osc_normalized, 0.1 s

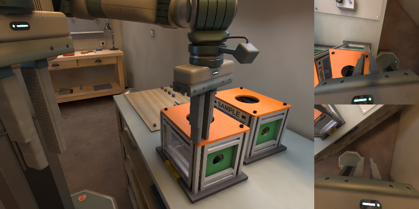R 466 -281 273, 0 0 -100, 0 -100 0, 20. L 647 -54 184, 0 0 -100, -57 -82 0, 17. Base. Camera 671 -416 422, -30 86 -41, 95 32 -3

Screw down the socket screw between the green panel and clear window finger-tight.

[0.000, 0.000, 0.000, 0.000, 0.000, 0.000, 0.69, 0.000, 0.000, 0.000, -0.001, -0.001, 0.329, 0.74, 0.000, 0.000, 0.000]
